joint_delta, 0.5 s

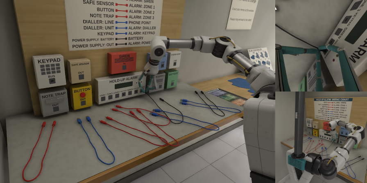R joints 127 23 -107 77 -85 78 -120, 733 -50 53, 33 -5 -94, 93 -13 34, 15, tips 0 -19 167, 7 -9 195, -6 -9 195. Torso joints 175. Base. Camera -26 717 495, 67 -63 -39, -67 -74 5

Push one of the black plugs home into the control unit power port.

R509512501544493500533493t500500500i491507499m509506499 B500500500
